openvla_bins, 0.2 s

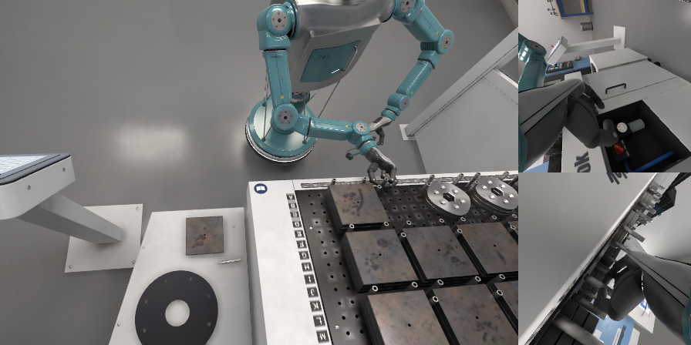R 417 51 970, -25 84 -48, 97 23 -9, 2, tips 18 34 106, 19 57 107, 6 45 63. L 507 -113 1291, 4 97 24, 99 -8 14, 15, tips 17 -26 106, 17 -68 108, 6 -44 74. Base. Camera 1217, 10 -37 -92

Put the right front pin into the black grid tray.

128 128 128 128 128 128 12 128 125 128 128 129 128 128 128 128 128 128 128 128 128 128 42 128 128 128 128 128 128 128 128 128 128 128 128
